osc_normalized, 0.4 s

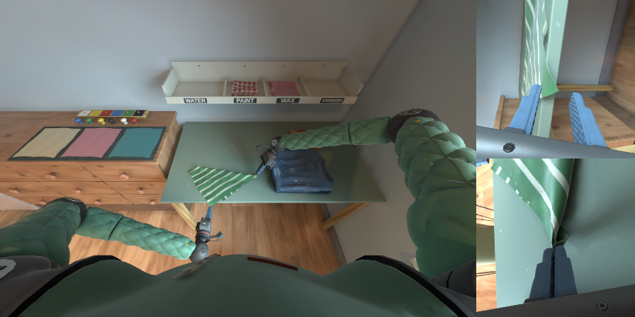R 662 -123 808, -38 49 -78, 92 11 -38, 2. L 437 153 758, 95 -10 -28, -27 10 -96, 35. Base. Head 0 52. Camera 138 0 1621, 61 0 -79, 0 -100 0

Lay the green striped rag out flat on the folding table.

[0.000, 0.000, 0.000, 0.000, 0.000, 0.000, 0.95, 0.152, -0.007, 0.000, 0.000, 0.000, 0.000, 0.36, 0.000, 0.000, 0.000, 0.000, 0.000]
